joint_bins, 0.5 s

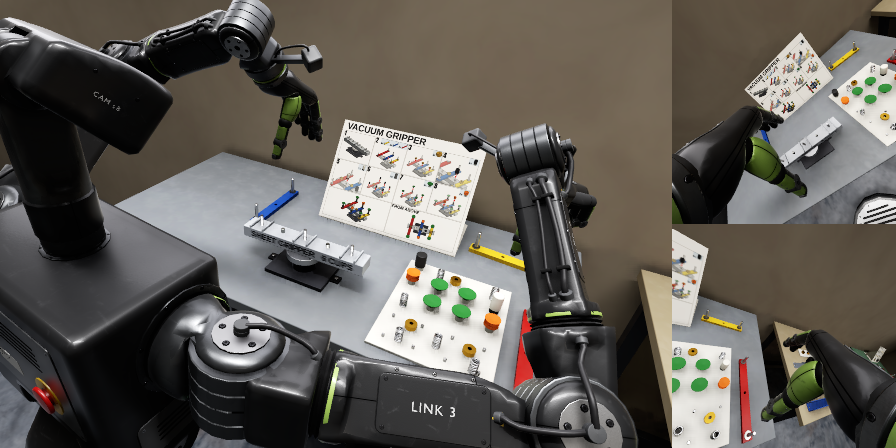R joints 83 69 -47 104 56 -93 45, 516 -427 311, 22 -6 -97, 89 -39 23, 96, tips 15 -12 123, 24 105 124, 6 106 125, -10 40 67, -21 39 59. L joints 121 16 -74 96 85 -105 79, 427 -3 377, 0 0 -100, -100 0 0, 96, tips 15 12 123, 21 -106 124, 4 -106 125, -13 -107 122, -28 -104 102. Torso joints 404. Base. Camera -152 -434 660, 73 43 -53, 54 -84 6

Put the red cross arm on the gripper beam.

140 123 120 117 144 90 136 255 128 128 128 128 128 128 128 128 128 128 128 128 128 128 128 129 128 127 128 128 129 128 255 128 128 128 128 128 128 128 128 128 128 128 128 128 128 128 128 128 128 128
